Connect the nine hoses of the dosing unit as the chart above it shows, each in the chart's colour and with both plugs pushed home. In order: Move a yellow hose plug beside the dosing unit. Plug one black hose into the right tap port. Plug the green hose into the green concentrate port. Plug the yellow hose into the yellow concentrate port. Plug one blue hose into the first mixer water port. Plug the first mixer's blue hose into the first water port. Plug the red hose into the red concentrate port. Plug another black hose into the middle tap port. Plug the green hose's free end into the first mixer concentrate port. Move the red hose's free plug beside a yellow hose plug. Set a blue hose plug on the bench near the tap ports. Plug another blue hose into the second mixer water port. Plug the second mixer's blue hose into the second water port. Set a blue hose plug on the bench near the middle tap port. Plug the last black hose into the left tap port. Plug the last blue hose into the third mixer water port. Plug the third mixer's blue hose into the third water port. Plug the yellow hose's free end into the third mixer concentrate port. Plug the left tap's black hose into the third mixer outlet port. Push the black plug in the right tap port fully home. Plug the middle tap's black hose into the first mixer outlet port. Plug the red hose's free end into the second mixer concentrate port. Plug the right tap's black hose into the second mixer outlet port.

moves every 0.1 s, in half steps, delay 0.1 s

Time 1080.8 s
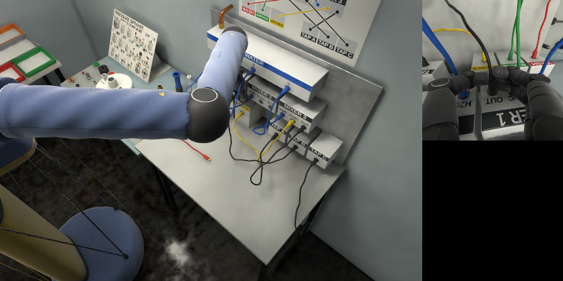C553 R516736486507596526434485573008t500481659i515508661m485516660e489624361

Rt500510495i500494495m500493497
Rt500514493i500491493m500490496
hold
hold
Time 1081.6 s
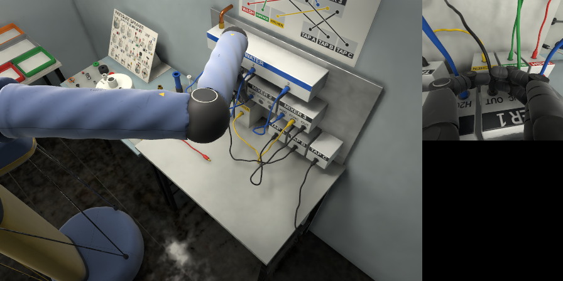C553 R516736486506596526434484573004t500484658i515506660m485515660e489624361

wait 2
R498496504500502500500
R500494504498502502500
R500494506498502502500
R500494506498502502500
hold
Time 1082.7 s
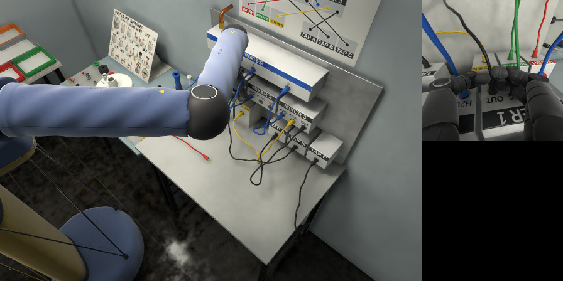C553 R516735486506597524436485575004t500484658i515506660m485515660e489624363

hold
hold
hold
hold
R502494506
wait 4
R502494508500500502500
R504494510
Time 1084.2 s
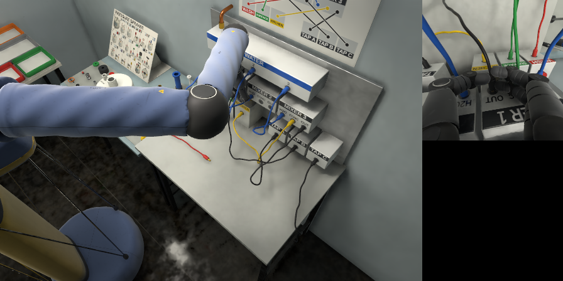C553 R517735487505597524437485576004t500484658i515506660m485515660e489624365

R504494508
hold
R504494510
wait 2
R504494508
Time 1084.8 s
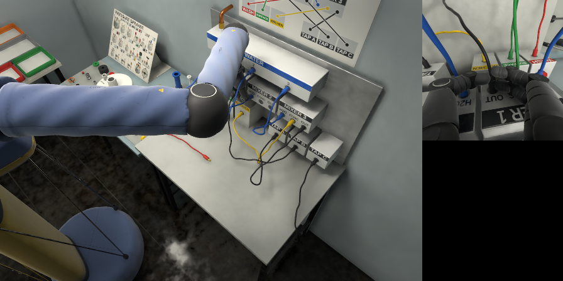C553 R517735487505597524437485576004t500484658i515506660m485515660e489624365

hold
R506494510
hold
R502494508
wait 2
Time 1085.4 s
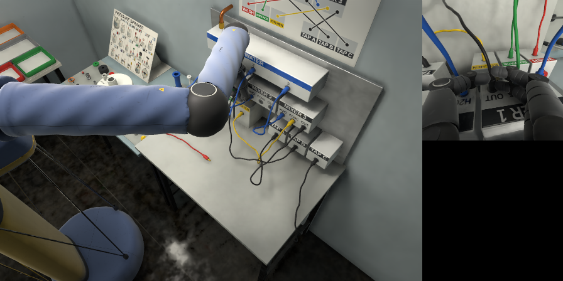C553 R518735488506597524437485576004t500484658i515506660m485515660e489624366

hold
R500494506
R502494506
R502494508
R504494508
R504494508500500502500
hold
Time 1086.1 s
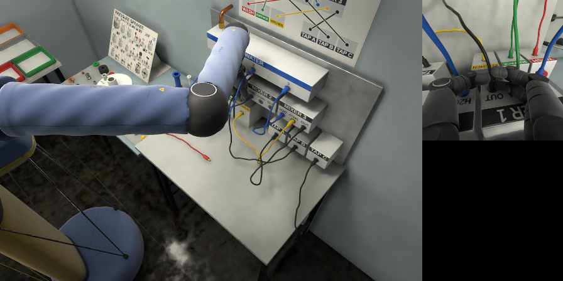C553 R518735488506597524437485576004t500484658i515506660m485515660e489624366

R504494510
hold
hold
hold
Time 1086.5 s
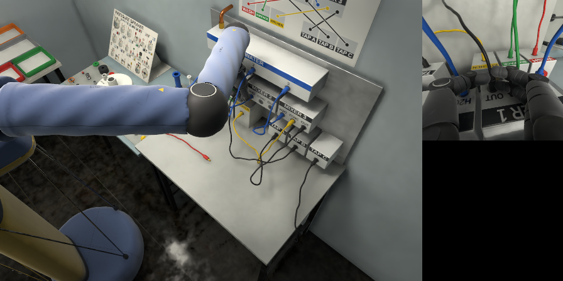C553 R518735488505597524438484577004t500484658i515506660m485515660e489624366

R498496504
R500494504
R498494504
R498494504
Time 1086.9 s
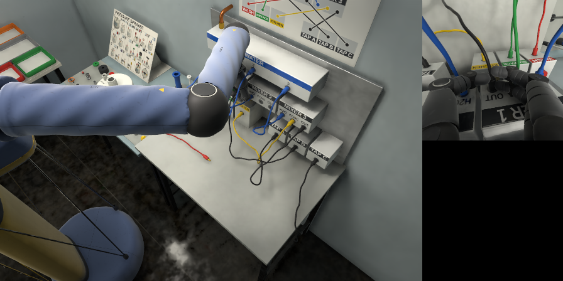C553 R518735488505597524438484577004t500484658i515506660m485515660e489624366

R496494502
R494494500
R494494498
R492494496
hold
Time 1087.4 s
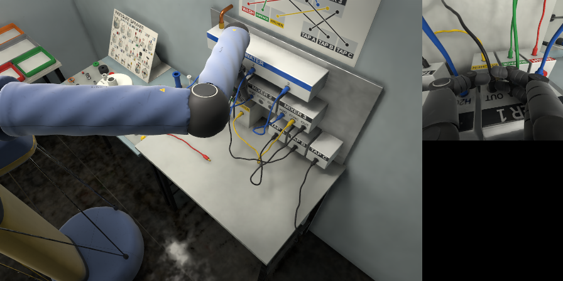C553 R517735488505597524438484577004t500484658i515506660m485515660e489624365

hold
hold
hold
hold
R496496500
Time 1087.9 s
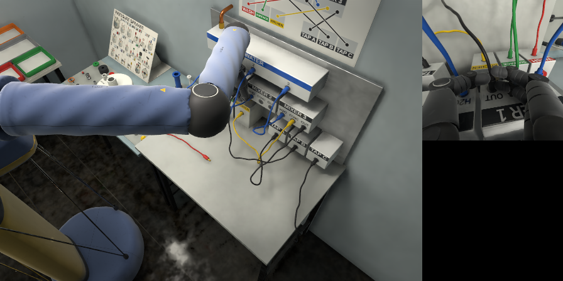C553 R517735488505597524438484577004t500484658i515506660m485515660e489624365

hold
hold
hold
R498496500
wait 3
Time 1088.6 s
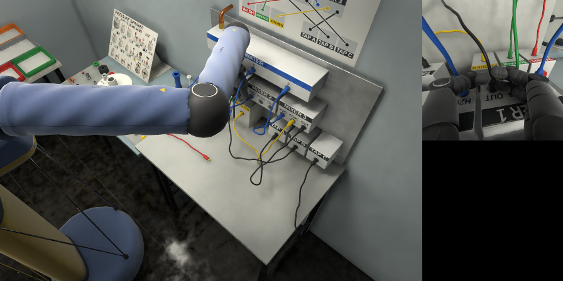C553 R517735488505597524438484576004t500484658i515506660m485515660e489624365

hold
Rt500508496i500496496m500493496
Rt500501499i500506499m500499499
Rt500497501i500510500m500502500
Rt500496501i500511500m500503500
hold
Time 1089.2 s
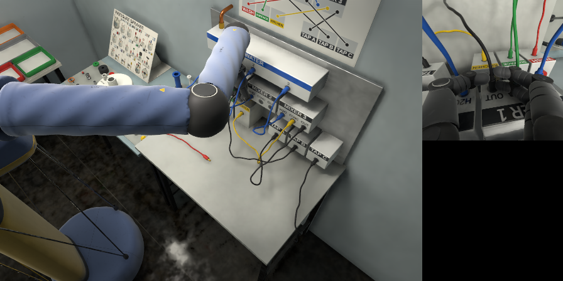C553 R517735488505597524438484576009t500483658i515513660m485517660e489624365

Rt500497501i500504500
R496498500i500501500
hold
Rt500499500
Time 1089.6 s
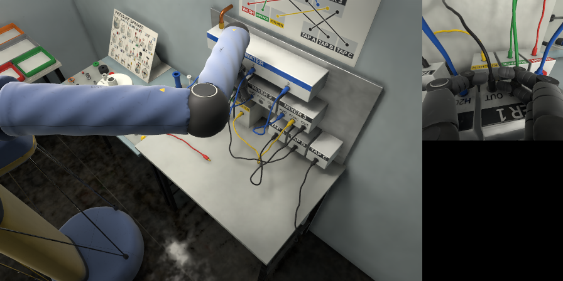C553 R517735488505597524438484576016t500480659i515518660m485518660e489624365

hold
hold
R494490494
R488482488t500500501
R484476482498498498500t500501500
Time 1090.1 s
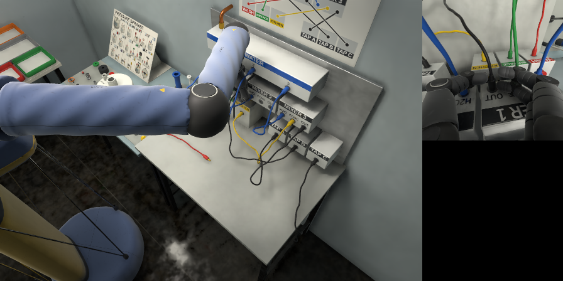C553 R517734487505597524437484576016t500479659i515518660m485518660e489624365

R480474478496496496500
R476474478494496494500m500499500
R474476479494496494500
R472482479494496496500
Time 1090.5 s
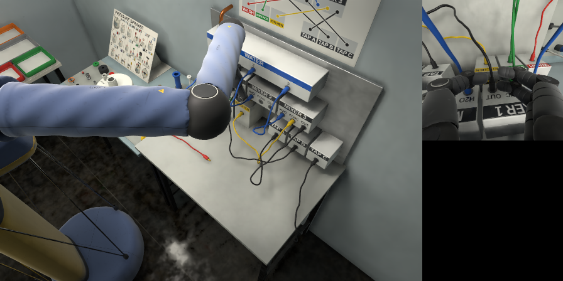C553 R513730483507598521435489575015t500480659i515518660m485518660e490621361

R470490477494496498500
R470494479494498498500
R470494479
R468496479496498500500
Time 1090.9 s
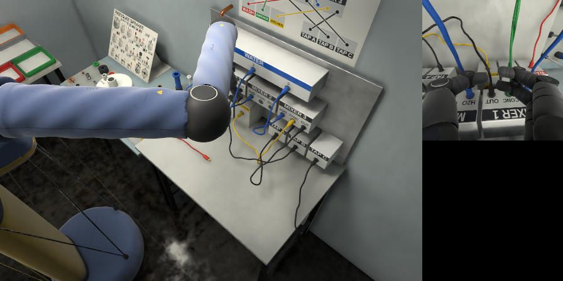C553 R507728478508598517433493574015t500480659i515518660m485517660e490620359

R468496479494498500500e500494494
R466494481494498500500
R468492481
R474496483496498500500
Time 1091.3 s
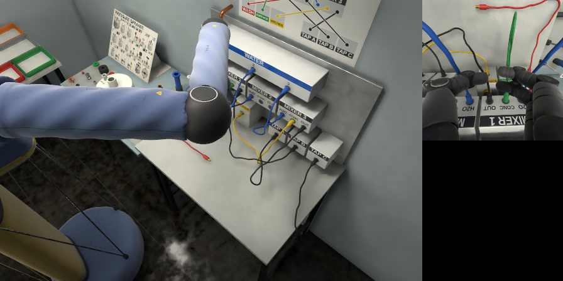C553 R501728473508599514432495573015t500480659i515518660m485517660e490618356

R480496488
R488496496498500500500
hold
hold
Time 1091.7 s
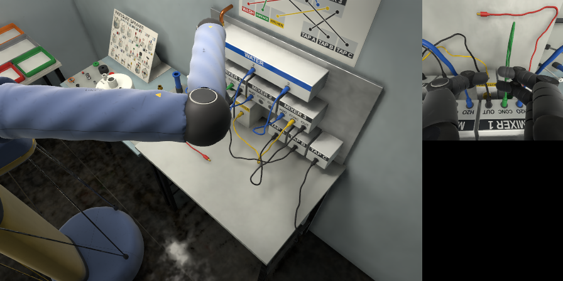C553 R498728471509599513432496573015t500480659i515518660m485517660e490618355

hold
R490496494t500496500i500504500m500505500
R482496486
R474496479500502500500t500496500
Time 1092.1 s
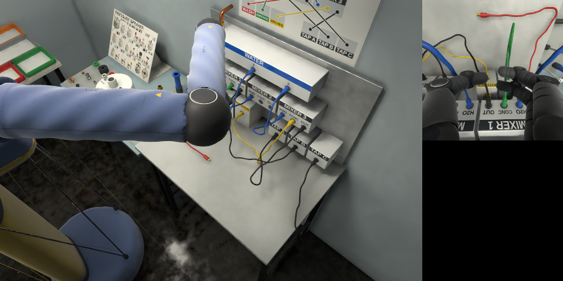C553 R497728470508599513432496573018t500479659i515520660m485519660e490618355

R469496473498504500500
R461498467498504500500
R455500461498504500500e499482474
R451500459498506500500
